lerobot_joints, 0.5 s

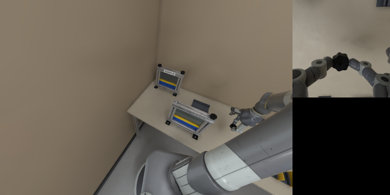R joints 56 25 12 106 -21 56 -31, 428 -383 171, 3 -2 -100, 91 -42 3, 31, tips 0 -29 175, 30 98 176, 0 25 177, -30 104 173. Torso joints 805. Base. Camera 17 171 821, 64 12 -76, 19 -98 0
{"j1.pos": 56.2, "j2.pos": 25.3, "j3.pos": 12.0, "j4.pos": 105.8, "j5.pos": -20.9, "j6.pos": 55.7, "j7.pos": -31.3, "grip.pos": 20, "thumb_x.pos": 0.0, "thumb_y.pos": -28.9, "thumb_z.pos": 175.2, "index_x.pos": 30.3, "index_y.pos": 98.0, "index_z.pos": 175.5, "middle_x.pos": 0.0, "middle_y.pos": 25.2, "middle_z.pos": 177.5, "ring_x.pos": -30.3, "ring_y.pos": 103.7, "ring_z.pos": 173.0, "t1.pos": 804.7, "forward.pos": 0.0, "left.pos": 0.0, "turn_left.pos": 0.0}

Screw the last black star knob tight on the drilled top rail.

{"j1.pos": 47.1, "j2.pos": 19.2, "j3.pos": 13.6, "j4.pos": 104.1, "j5.pos": -23.0, "j6.pos": 66.0, "j7.pos": -22.7, "grip.pos": 10, "thumb_x.pos": 0.0, "thumb_y.pos": -8.1, "thumb_z.pos": 168.4, "index_x.pos": 30.3, "index_y.pos": 97.9, "index_z.pos": 175.6, "middle_x.pos": 0.0, "middle_y.pos": -5.5, "middle_z.pos": 164.5, "ring_x.pos": -30.3, "ring_y.pos": 108.3, "ring_z.pos": 169.8, "t1.pos": 804.7, "forward.pos": 0.0, "left.pos": 0.0, "turn_left.pos": 0.0}
